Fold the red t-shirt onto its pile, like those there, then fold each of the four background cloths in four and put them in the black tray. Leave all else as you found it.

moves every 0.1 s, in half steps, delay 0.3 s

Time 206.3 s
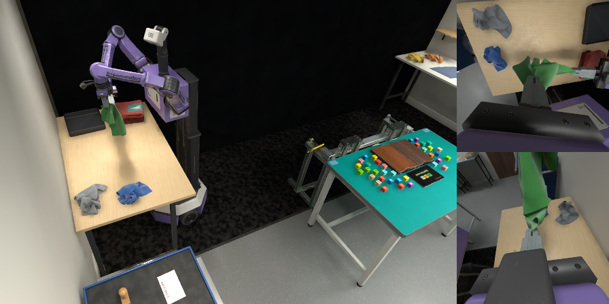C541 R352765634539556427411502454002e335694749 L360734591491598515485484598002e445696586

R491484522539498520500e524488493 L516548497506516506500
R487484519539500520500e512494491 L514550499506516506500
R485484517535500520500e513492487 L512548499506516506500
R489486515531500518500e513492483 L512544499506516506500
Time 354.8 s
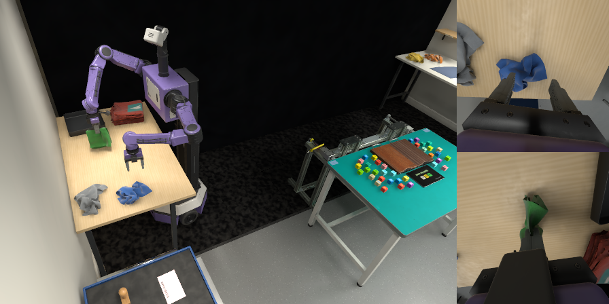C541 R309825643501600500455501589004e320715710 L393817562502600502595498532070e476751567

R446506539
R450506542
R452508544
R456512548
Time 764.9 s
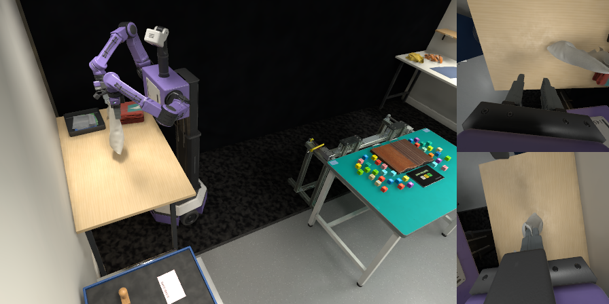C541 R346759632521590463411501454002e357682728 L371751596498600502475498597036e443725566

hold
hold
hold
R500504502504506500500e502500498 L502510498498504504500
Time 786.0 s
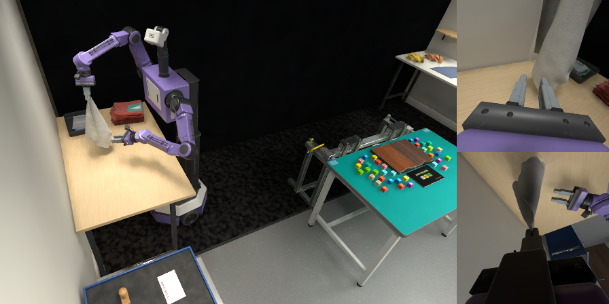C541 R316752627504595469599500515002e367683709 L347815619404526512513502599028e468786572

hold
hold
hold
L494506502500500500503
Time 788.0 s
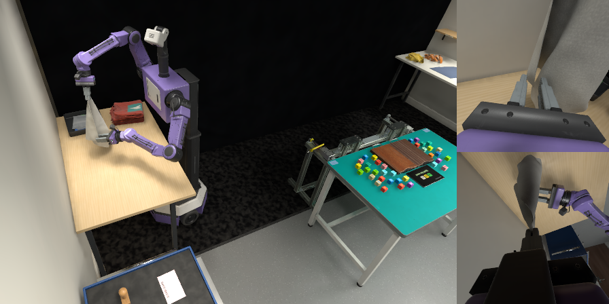C541 R316753627504595469599500515002e367683709 L321818620403524508509502600026e445797577

hold
hold
hold
hold
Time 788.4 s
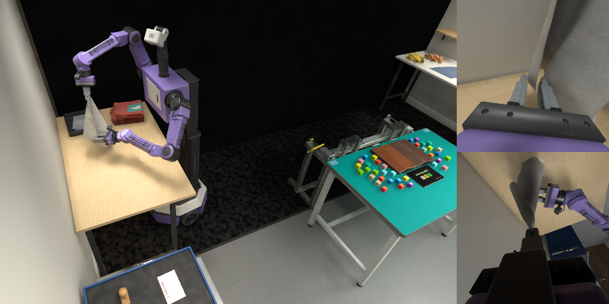C541 R316752627504595469599500515002e367683709 L318819620403523508509502600026e442798578

hold
hold
hold
hold
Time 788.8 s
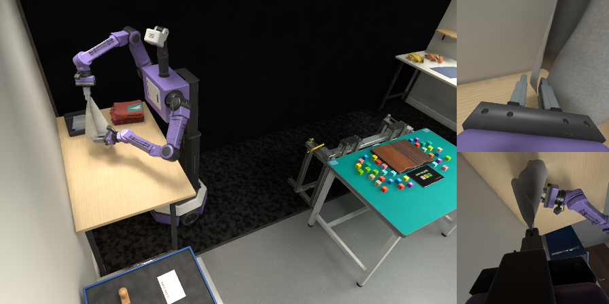C541 R316753627504595469599500515002e367683709 L318819620403523508509502600026e442798578

hold
hold
hold
hold
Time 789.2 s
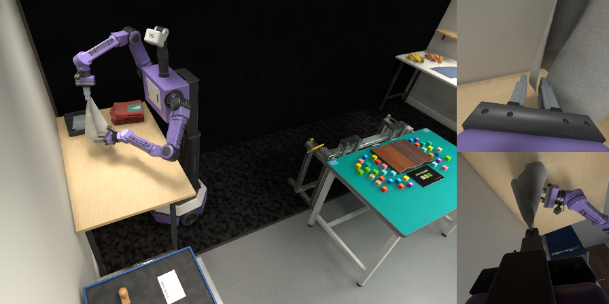C541 R316752627504595469599500515002e367683709 L318819620403523508509502600026e442798578

hold
hold
hold
hold
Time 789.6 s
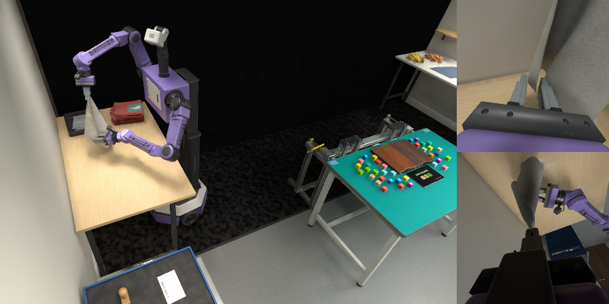C541 R316752627504595469599500515002e367683709 L318819620403523508509502600026e442798578

hold
hold
hold
hold
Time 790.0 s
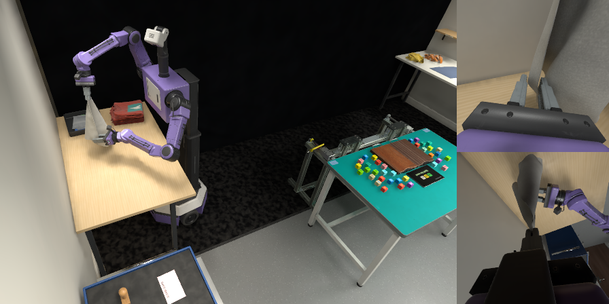C541 R316752627504595469599500515002e367683709 L318819620403523508509502600026e442798578

hold
hold
hold
hold
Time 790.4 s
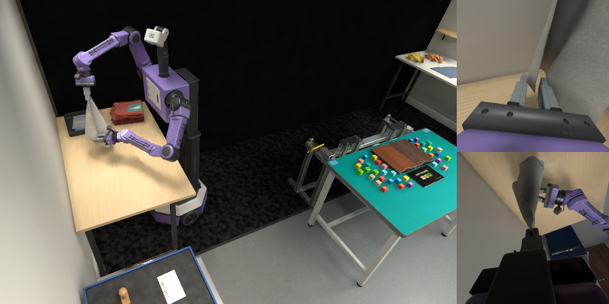C541 R316752627504595469599500515002e367683709 L318819620403523508509502600026e442798578

hold
hold
hold
hold
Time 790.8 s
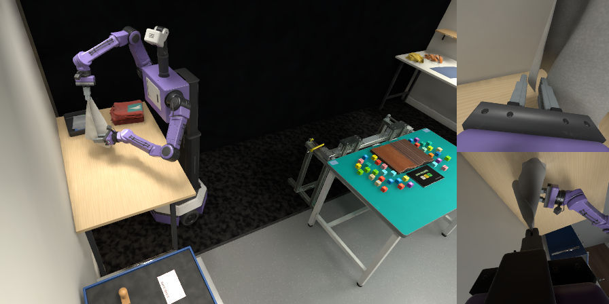C541 R316752627504595469599500515002e367683709 L318819620403523508509502600026e442798578

hold
hold
hold
hold
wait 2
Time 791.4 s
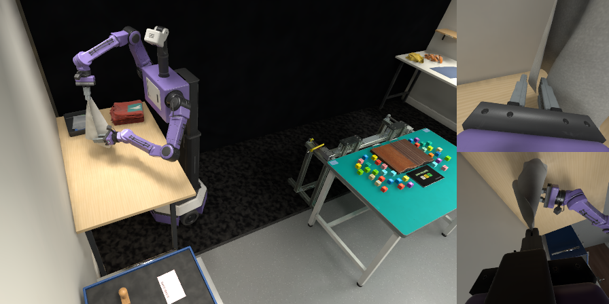C541 R316752627504595469599500515002e367683709 L318819620403523508509502600026e442798578

hold
hold
hold
hold
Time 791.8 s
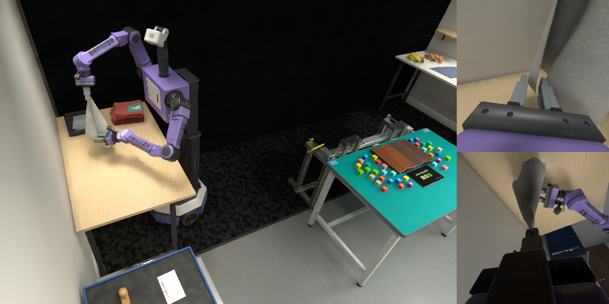C541 R316752627504595469599500515002e367683709 L318819620403523508509502600026e442798578

hold
hold
hold
hold
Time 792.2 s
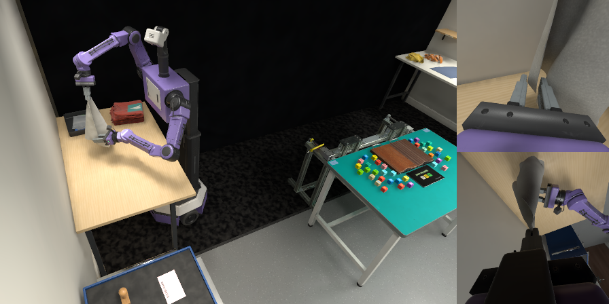C541 R316753627504595469599500515002e367683709 L318819620403523508509502600026e442798578

hold
L506506500
L510506500
L512506501e514506503
L512506501
hold
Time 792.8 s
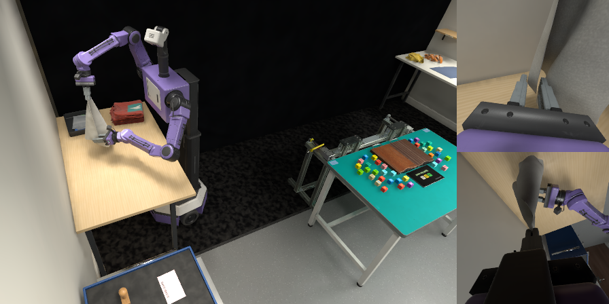C541 R315753627504595469599500515002e367683709 L318819620403523508509502600026e443798578

hold
L502506500
hold
hold
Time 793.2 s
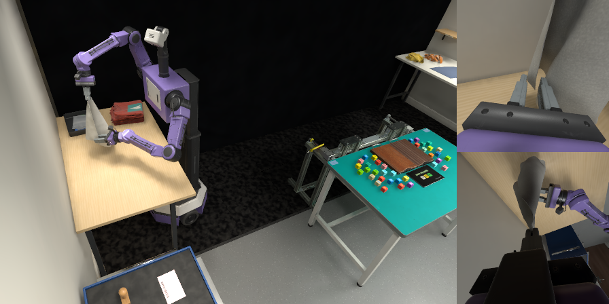C541 R316752627504595469599500515002e367683709 L320819620403523508509502600026e444798578

hold
hold
L500506500500500500474
hold
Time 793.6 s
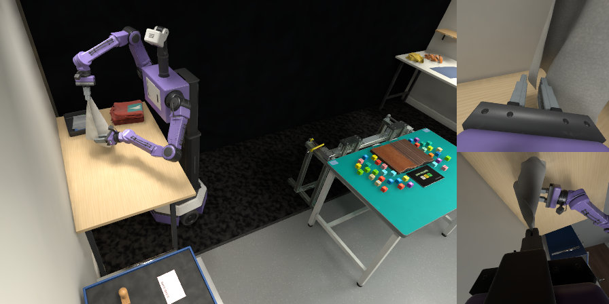C541 R316752627504595469599500515002e367683709 L320819620403523508509502600026e444798578

hold
hold
hold
hold
hold
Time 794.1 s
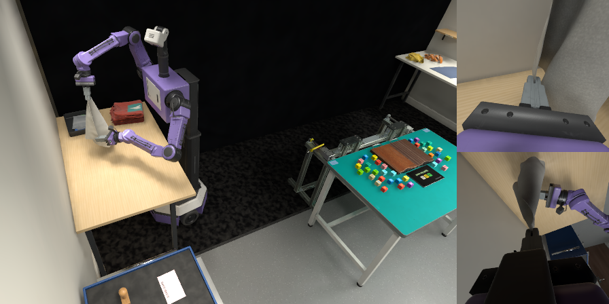C541 R316752627504595469599500515002e367683709 L320819620403523508509502600002e444798578

hold
hold
hold
hold
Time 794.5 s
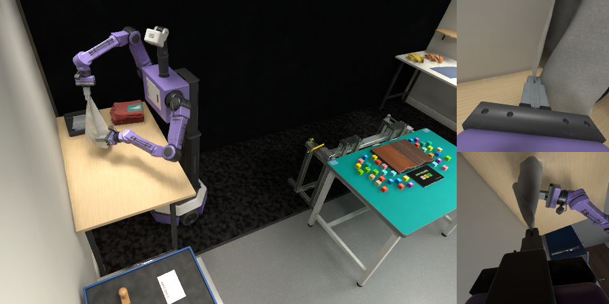C541 R316752627504595469599500515002e367683709 L320819620403523508509502600002e444798578

hold
hold
hold
hold
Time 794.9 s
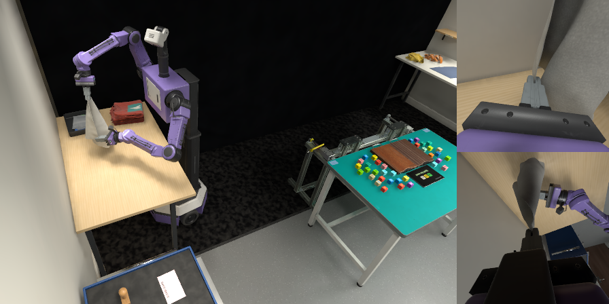C541 R316752627504595469599500515002e367683709 L320819620403523508509502600002e444798578

hold
hold
hold
hold
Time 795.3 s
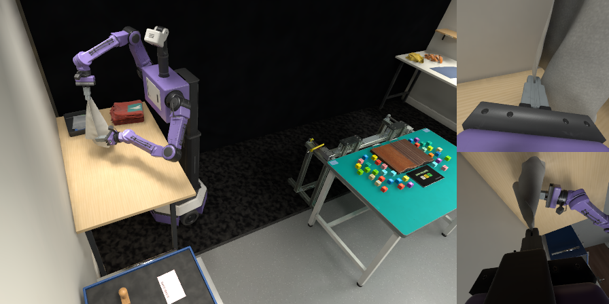C541 R316752627504595469599500515002e367683709 L320819620403523508509502600002e444798578

hold
hold
hold
hold
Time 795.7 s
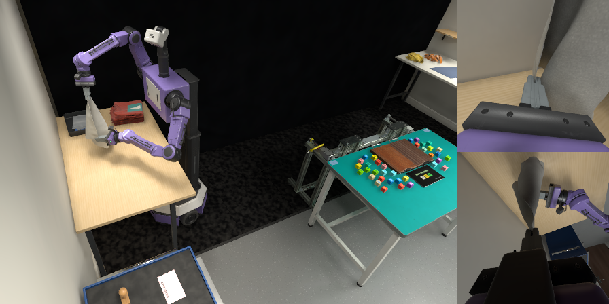C541 R316752627504595469599500515002e367683709 L320819620403523508509502600002e444798578

L506504494500506498500
R502506498498500500500 L513502489498510494500
R502506496496498500500 L521498479498516490500
R502508494494498500500 L527496473497522486500
R502508494490496498500 L534492466497526484500
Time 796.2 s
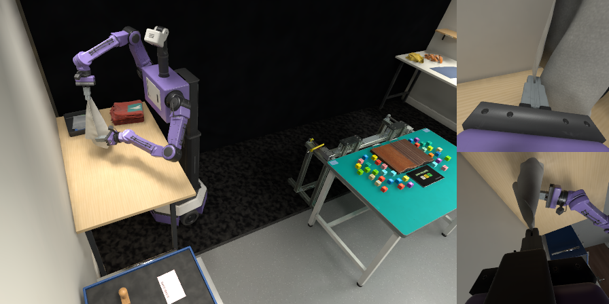C541 R316753627504595469599500515002e367683709 L321819619404524511512503599002e445796576

R504510494490496498500 L536490460495530480500
R504510492488496497500 L536488456495530480500
R502512492488496497500 L536488454495530478500
R502510492488496497500 L532488458495526480500
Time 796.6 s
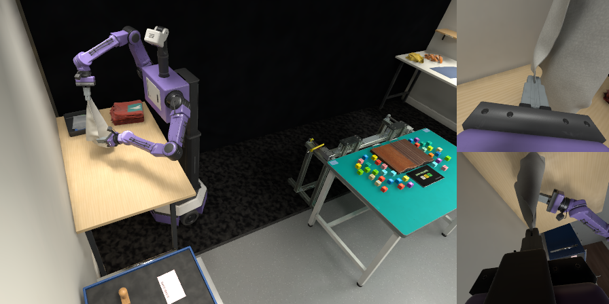C541 R316753625506593465598500518002e365683711 L326816614409533523526503597002e448781567

R502512494490496498500 L526486459495522482500
R502510494490496498500 L522486459495520484500
R502512492488496495500 L524486451493522482500
R502514492486494495500 L527484441489524479500
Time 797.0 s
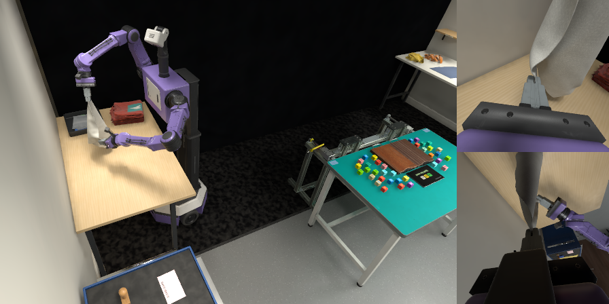C541 R317754624508591459598500520002e364683713 L332813606418544537542502591002e446755561

R502516490484494495500 L527480431485526477500
R501518488482492495500 L528478429483528475500e428358579
R501522486482492495500 L527476431483532475500
R501526486480492493500 L525476435483534475500
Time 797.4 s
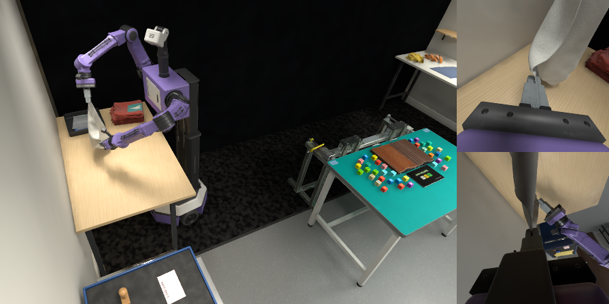C541 R317755622512587452597500523002e360683715 L336809597429554545554501584002e436725567

R499526484480492493500 L525476435481534477500
R501530484478492493500 L523474437481534479500
R501530484478492493500 L523472437479530479500
R499532484476492493500 L523472439479528481500
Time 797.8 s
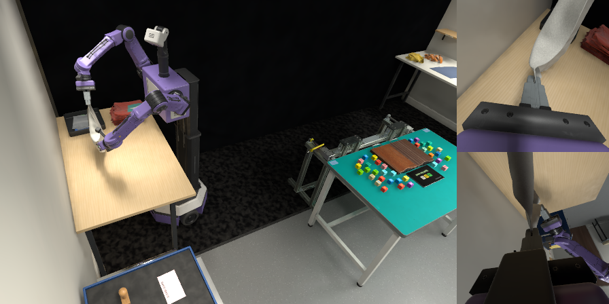C541 R318758619518580443596499528002e353684718 L340803585446567551569501572002e427709578

R499534484476492491500 L523470441477524481500
R497536484476492491500 L521470441477522481500
R497540484477490489500 L517466443475518481500
R497544484475490489500 L513464443473516481500
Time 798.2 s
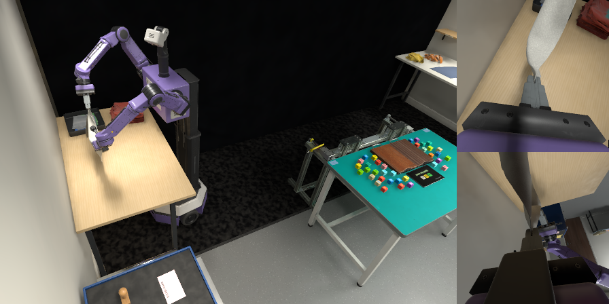C541 R318762616524571434594499533002e343688722 L343797574463579549580501559002e423705584

R495550484475490489500 L511460444471514481500
R495554486473490489500 L511458446471514481500
R495554486475490487500 L508460450471512481500
R495550488477492489500 L508464456473510483500
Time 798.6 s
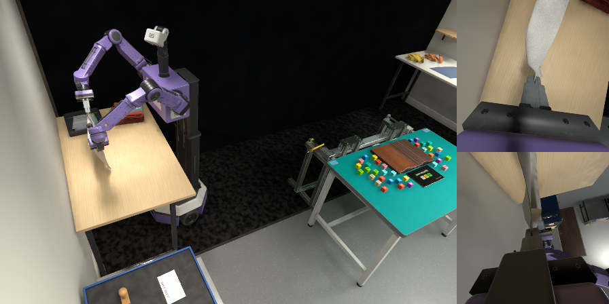C541 R317769612532559426592499539002e330697724 L345789564477589539586500551002e419702589

R495542490480492491500 L504472464477508487500
R496534494484494493500 L503480474483506489500
R498522496490496496500 L503488484488504493500
hold
